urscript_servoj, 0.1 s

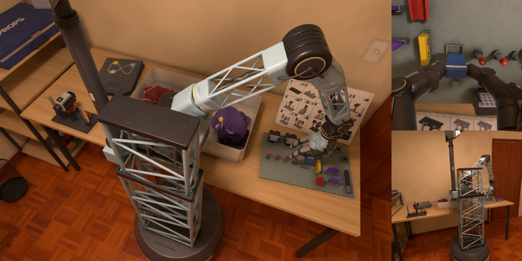R joints 76 47 12 102 -14 35 -153, 321 -604 111, -1 4 -100, -13 99 5, 24, tips 0 -26 176, 30 95 176, 0 22 178, -30 95 176. Torso joints 581. Base. Camera -507 -310 1181, 57 22 -79, 36 -93 0
servoj([1.3240, 0.8147, 0.2089, 1.7826, -0.2473, 0.6137, -2.6754])
rq_move(215)
set_thumb([0.000, -0.026, 0.176])
set_index([0.030, 0.095, 0.176])
set_middle([0.000, 0.022, 0.178])
set_ring([-0.030, 0.095, 0.176])
set_torso([0.581])
set_base([0.000, 0.000, 0.0000])

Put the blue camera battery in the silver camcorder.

servoj([1.3154, 0.8044, 0.1980, 1.7829, -0.2291, 0.6206, -2.6893])
rq_move(240)
set_thumb([0.000, -0.010, 0.170])
set_middle([0.000, -0.003, 0.167])
set_ring([-0.030, 0.094, 0.176])
set_base([0.000, 0.000, 0.0001])
